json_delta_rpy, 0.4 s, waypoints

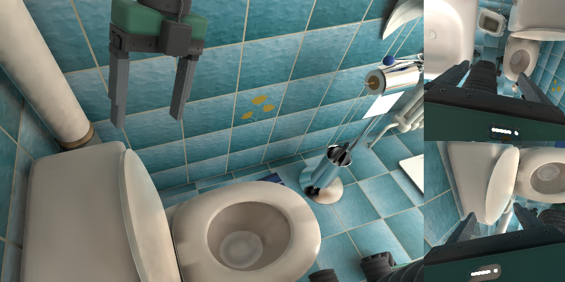R 546 -394 936, 29 34 -90, -85 -34 -40, 84. L 449 -40 1082, 0 0 -100, 0 -100 0, 110. Camera 514 -119 1236, -13 -57 -81, -98 20 2

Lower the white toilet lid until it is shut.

{"right": {"position": {"x": 58.0, "y": -15.8, "z": -47.9}, "rotation": {"roll": 6.6, "pitch": -0.5, "yaw": -16.7}, "grip": 0.68}, "left": {"position": {"x": -0.1, "y": 0.0, "z": 0.0}}}
